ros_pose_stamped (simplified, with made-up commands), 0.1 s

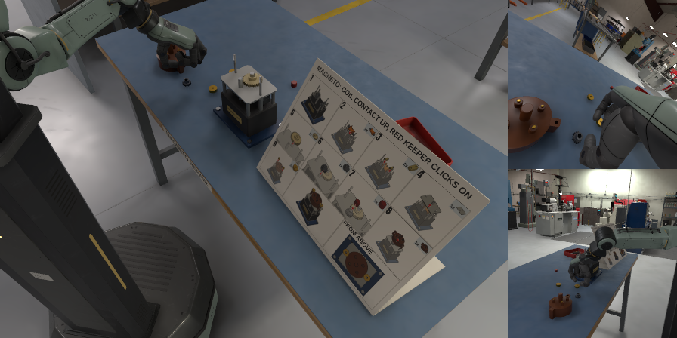R 431 -176 63, -1 0 -100, 33 -94 0, 18, tips 22 30 128, 23 82 131, 8 52 89, -13 48 79. Base. Camera -461 -545 738, 63 12 -77, 17 -99 -2
pose: {position: {x: 0.4306, y: -0.1761, z: 0.0632}, orientation: {x: 0.986, y: 0.168, z: -0.003, w: 0.002}}
gripper: {position: 0.0178}
thumb: {thumb_x: 0.0221, thumb_y: 0.0304, thumb_z: 0.1285}
index: {index_x: 0.0228, index_y: 0.0823, index_z: 0.1305}
middle: {middle_x: 0.0078, middle_y: 0.0523, middle_z: 0.0892}
ring: {ring_x: -0.0134, ring_y: 0.0483, ring_z: 0.0793}
base: {forward: 0.0000, left: 0.0000, turn_left: 0.000}

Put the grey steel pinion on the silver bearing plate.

pose: {position: {x: 0.4316, y: -0.1749, z: 0.0441}, orientation: {x: 0.991, y: 0.134, z: 0.001, w: 0.001}}
gripper: {position: 0.0184}
thumb: {thumb_x: 0.0222, thumb_y: 0.0300, thumb_z: 0.1283}
index: {index_x: 0.0226, index_y: 0.0818, index_z: 0.1305}
middle: {middle_x: 0.0078, middle_y: 0.0523, middle_z: 0.0894}
ring: {ring_x: -0.0135, ring_y: 0.0483, ring_z: 0.0794}
